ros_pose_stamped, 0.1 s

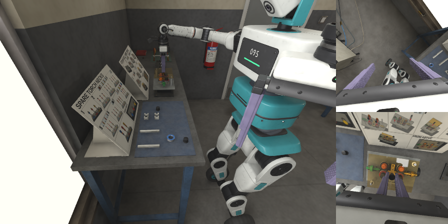R 428 -515 154, 0 0 -100, -7 -100 0, 21. L 306 378 323, 0 0 -100, 76 -65 0, 128. Base. Camera 532 523 542, -11 -80 -59, -99 13 1
right_pose: {position: {x: 0.4281, y: -0.5152, z: 0.1538}, orientation: {x: 0.999, y: -0.037, z: -0.002, w: 0.000}}
right_gripper: {position: 0.0209}
left_pose: {position: {x: 0.3064, y: 0.3776, z: 0.3227}, orientation: {x: -0.909, y: -0.417, z: -0.001, w: 0.001}}
left_gripper: {position: 0.1280}
base: {forward: 0.0000, left: 0.0000, turn_left: 0.000}

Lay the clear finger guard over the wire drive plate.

right_pose: {position: {x: 0.4274, y: -0.5145, z: 0.1508}, orientation: {x: 0.999, y: -0.037, z: -0.001, w: 0.000}}
right_gripper: {position: 0.0000}
left_pose: {position: {x: 0.3063, y: 0.3776, z: 0.3227}, orientation: {x: -0.909, y: -0.417, z: -0.001, w: 0.001}}
